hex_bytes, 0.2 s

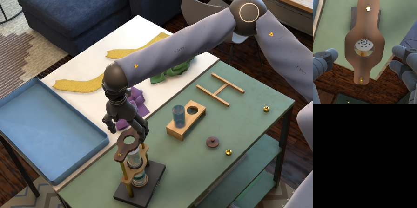R -249 1223 988, 1 100 0, 93 -1 -37, 96, tips 0 -60 177, 15 58 178, -15 58 178. Camera 1576, -8 73 67, 99 11 0

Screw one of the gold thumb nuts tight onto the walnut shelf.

83C8887C78038017D672A80087B80080078F801800790801
